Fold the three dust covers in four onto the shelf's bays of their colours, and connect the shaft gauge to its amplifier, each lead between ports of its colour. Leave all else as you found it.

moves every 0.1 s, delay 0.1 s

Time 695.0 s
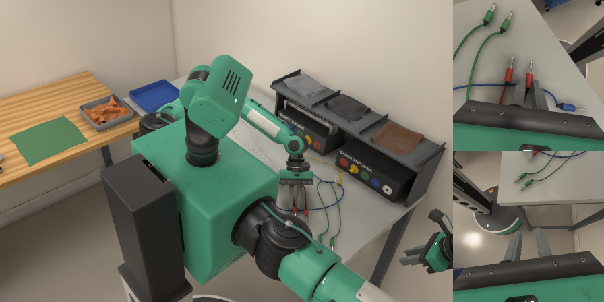C540 R621730412455581538565500576026e601675308 L560759483499581442400500501013e487689565

L502483510500489500500
L504487510500486500500e489490505
L505491510500485500500e489490505
L505494510500483500500e488492505
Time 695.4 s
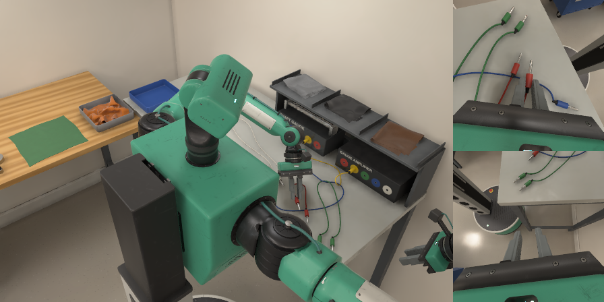C540 R621730412455581538565500576026e601675308 L562753487509581442401500484013e482684568

L505494510500482500500e489493504
L505494510500482500500e490490504
L505495510500483500500e492491503
L505495511500483500500e492489503
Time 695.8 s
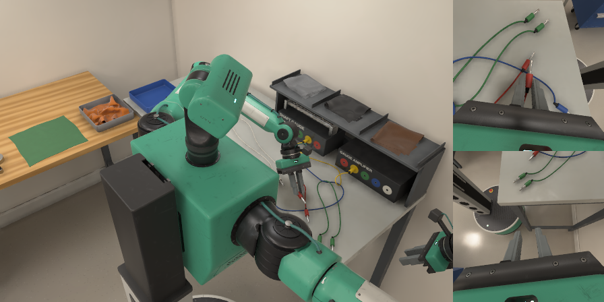C540 R621730412455581538565500576026e601675308 L564750492524581447409500459013e477680570

L505494511500483500500
L505494511500482499500
L504495511500482500500
L505494512500482500500
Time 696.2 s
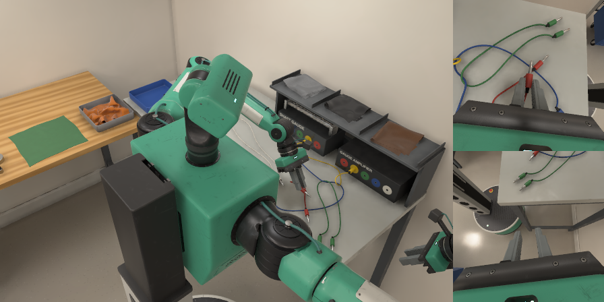C540 R621730412455581538565500576026e601675308 L567748496537581454422500437013e474676571

L505494511500483500500
L506496511501483500500
L507497511501482500500
L509499510500482500500e504501499
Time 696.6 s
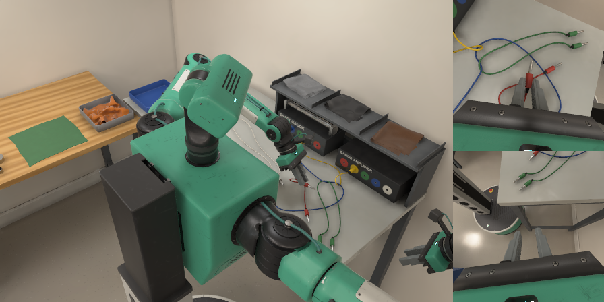C540 R621730412455581538565500576026e601675308 L570746501547581465440500420013e472673571

L511501510500482500500e506505499
Re501501501 L512501511500482500500e508508498
Re502498502 L512501511500482500500e508509498
L512501510500482499500e509512497
